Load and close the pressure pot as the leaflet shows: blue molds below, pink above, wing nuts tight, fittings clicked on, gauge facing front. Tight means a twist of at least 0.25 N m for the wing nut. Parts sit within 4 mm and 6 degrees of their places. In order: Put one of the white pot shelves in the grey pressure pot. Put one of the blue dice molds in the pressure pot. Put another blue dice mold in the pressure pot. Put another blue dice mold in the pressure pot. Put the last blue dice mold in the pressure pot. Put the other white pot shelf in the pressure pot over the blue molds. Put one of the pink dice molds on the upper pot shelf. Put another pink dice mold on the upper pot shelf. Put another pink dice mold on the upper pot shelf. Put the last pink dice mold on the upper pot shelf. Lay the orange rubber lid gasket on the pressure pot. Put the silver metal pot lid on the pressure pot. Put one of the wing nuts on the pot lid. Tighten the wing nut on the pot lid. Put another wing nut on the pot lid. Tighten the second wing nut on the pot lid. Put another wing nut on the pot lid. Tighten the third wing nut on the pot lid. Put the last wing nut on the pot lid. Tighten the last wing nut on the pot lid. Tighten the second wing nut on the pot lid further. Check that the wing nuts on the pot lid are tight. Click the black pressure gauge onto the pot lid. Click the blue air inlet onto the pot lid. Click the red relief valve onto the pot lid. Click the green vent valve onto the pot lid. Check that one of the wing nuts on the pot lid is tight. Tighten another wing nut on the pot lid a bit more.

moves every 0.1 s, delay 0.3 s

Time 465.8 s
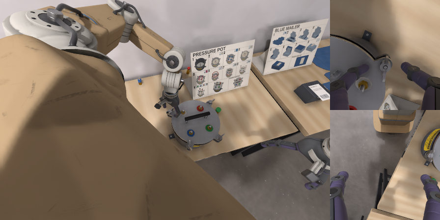C560 R596616270500600500443500582126t500426646i500574647e605534220 L510659341500600500418500557057t500537646i500463646e469561361 E555560

L500499499500495500500
hold
hold
hold
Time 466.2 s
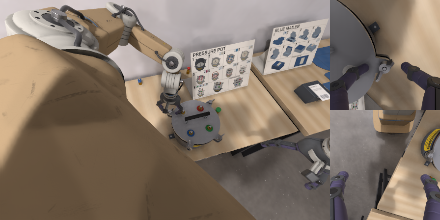C560 R596616270500600500443500582126t500426646i500574647e605534220 L510660341500600501403500525057t500537646i500463646e468562360 E555560

L499498498t500494500i500506500
L499498498500501500500t500488500i500512500
Li500512500
L499498499500501500500t500489500i500512500
Lt500489500i500512500
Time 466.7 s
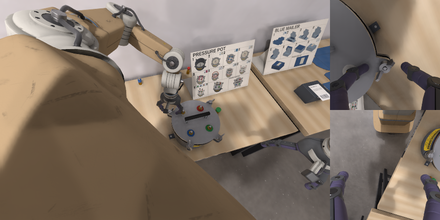C560 R596616270500600500443500582126t500426646i500574647e605534220 L510659341500600501403500525052t500534646i500466647e468562360 E555560

L500498499500502500500t500497499i500506498
L500498498501510500500t500486495i500521492
L500498498501519500500t500497500i500505499
L499498499500529500500t500487496i500520493e504495502
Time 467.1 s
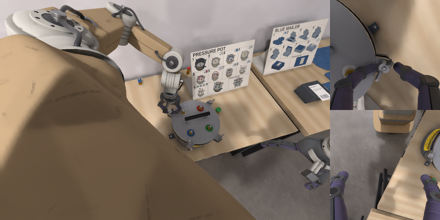C560 R596616270500600500443500582126t500426646i500574647e605534220 L510659341500600500404500527022t500519646i500480647e468562360 E555560

L499498499500538500500t500477489i500534481
L499498499500542500500t500474486i500538476
L500498499500543500500t500479490i500533482
L500498499500541500500t500482492i500528486
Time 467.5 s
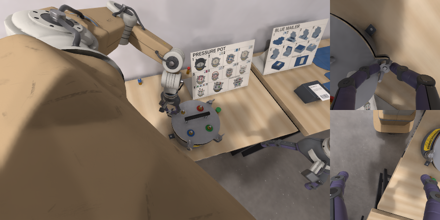C560 R596616270500600500443500582126t500426646i500574647e605533220 L510659341500600501418500557013t500515645i500485645e469561361 E555560

L500498499500542500500t500488495i500520491
L500498499500542500500t500494498i500511496
L500498498501543500500t500495498i500510496e507494501
L500498498501543500500
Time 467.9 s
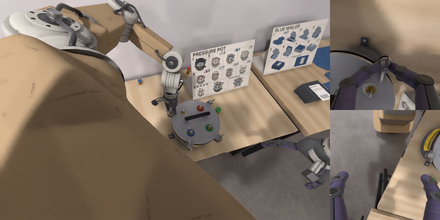C560 R596615270500600500443500582126t500426646i500574647e605533220 L510659341501600500467500595012t500514645i500486645e470559361 E555560

L500499498500542500500i500509497
L500499498500542500500t500494498
L499498498500543500500
L499498498500543500500
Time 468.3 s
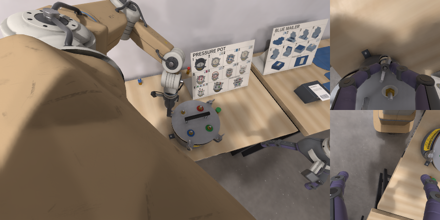C560 R596616270500600500443500582126t500426646i500574647e605534220 L510659341501600500530500595014t500516645i500485645e471558362 E555560

L499499498500543500500
L500499498500542500500t500494498i500508497e507495501
L499498498500541500500e508494501
L499498499500533500500t500493498i500509497
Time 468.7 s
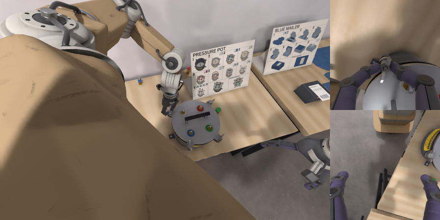C560 R596616269500600500443500582126t500426646i500574647e605534220 L510659341501600500581500559014t500516645i500486646e472556362 E555560

L499498499500525500500t500491497i500511496
L499499498501513500500t500493498i500509497
Lt500495498i500506498
hold
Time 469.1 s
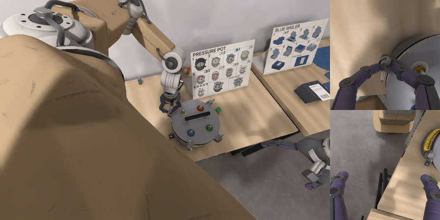C560 R596615269500600500443500582126t500426646i500574647e605533220 L510659341500600499600500508014t500516645i500485646e474554362 E555560

Lt500494498i500507498
L499498499500501500500t500492497i500510496
L499498498500509500500t500491497i500511496
L500499498500518500500t500490496i500513495
L500499498500529500500t500489495i500514494
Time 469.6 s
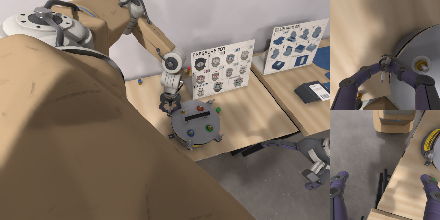C560 R596615269500600500443500582126t500426646i500574647e605533220 L510659341500600500600500501014t500516645i500486646e474554362 E555560

L500499498500537500500t500490496i500513495
L499499498500542500500
L499498498500543500500t500490496i500514494
L499498498500543500500e509494500
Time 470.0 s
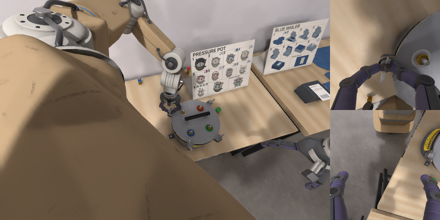C560 R596615269500600500443500582126t500426646i500574647e605533220 L510659341500600500595500469013t500516645i500486646e475553362 E555560

L499499498500542500500
L499498498500542500500
L499498498500540500500
L499499498500534500500
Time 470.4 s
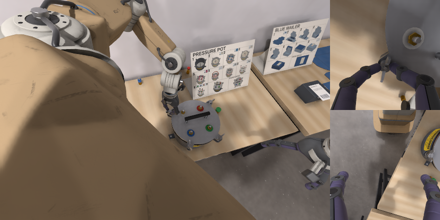C560 R596615269500600500443500582126t500426646i500574647e605533220 L510659341500600500565500424013t500516645i500486646e476551363 E555560

L499498498500524500500
L499498498500513500500
Lt500489496i500516494
hold
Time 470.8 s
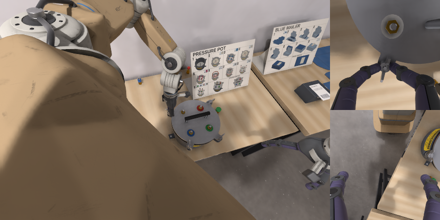C560 R596615269500600500443500582126t500426646i500574647e605533220 L510659341500600500508500400013t500515645i500486646e478549363 E555560

hold
L499497499500495500500t500495498i500509497
L499495499500489500500t500501500i500501500
L499494498500474501500t500502500i500498500
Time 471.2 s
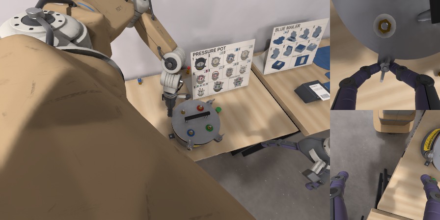C560 R596615269500600500443500582126t500426646i500574647e605533220 L510659341500600500500500400013t500515645i500485646e478549363 E555560

L499494498501459501500t500504500i500496500
L500496498501452500500t500511500i500489499
L500498499500451499500t500519501i500480500e497503499
L500499499500451500500t500517500
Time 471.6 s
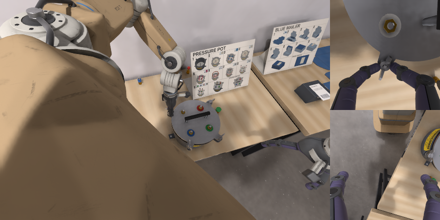C560 R596615269500600500443500582126t500426646i500574647e605533220 L510657341499600499527500404017t500517645i500483646e477549363 E555560

L499499499500452500500t500510500
L500498499501451500500t500504500
L500498499501451500500
L500498498500452500500
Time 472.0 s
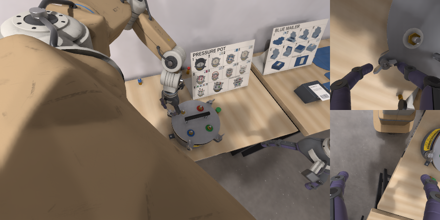C560 R596616270500600500443500582126t500426646i500574647e605534220 L510658341500600499584500446053t500535646i500466646e475552363 E555560

L499498498500451500500
L500498498500452500500e499503500
L500499498500452500500e500502500
L500498499500452500500
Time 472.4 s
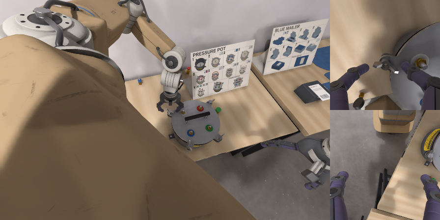C560 R596616270500600500443500582126t500426646i500574647e605534220 L510658341500600499600500508057t500537646i500463646e473554363 E555560

L500498499501452500500
L499500498501451500500
L499501498500452500500
L499501498500451500500
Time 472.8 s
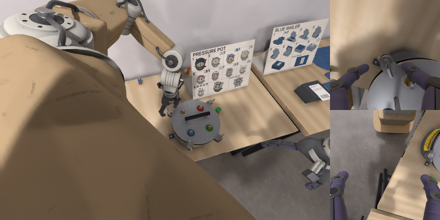C560 R596615270500600500443500582126t500426646i500574647e605533220 L510657341501600499570500572057t500537646i500463646e472555362 E555560

L499501498500454500500
L500501499500462500500e501502499
L500501499500472500500
L501500499500486500500
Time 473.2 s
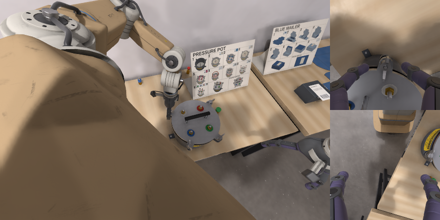C560 R596615270500600500443500582126t500426646i500574647e605533220 L510658341500600500496500600057t500537646i500463646e470558362 E555560

L500499499500495500500
hold
hold
Lt500494500i500506500
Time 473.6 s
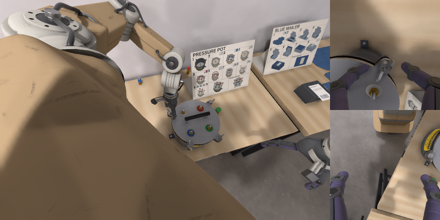C560 R596616270500600500443500582126t500426646i500574647e605534220 L510659341500600500462500592057t500537646i500463646e470559361 E555560

L500499498500501500500t500488500i500512500
L500499499500502500500t500488500i500512500
L500499499t500488500i500512500
Lt500489500i500512500
